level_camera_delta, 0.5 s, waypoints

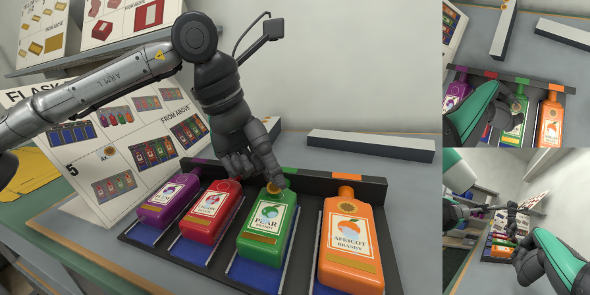R 276 143 84, -70 69 16, -48 -62 62, 0, tips 21 44 80, 17 47 124, 6 44 75, -10 40 67, -22 39 60. L 51 189 263, 40 77 -50, 11 -59 -80, 8, tips 15 -30 124, 15 -64 125, 7 -44 74, -10 -40 66, -21 -39 59. Base. Head 29 7. Camera 273, -7 42 91, 99 17 0

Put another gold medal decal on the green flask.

R500500500t500501500i500499500m500499500r500500501l500500500 L500491491534506517499t500501500i500499500m500500500r500500500l500500500 B500500500
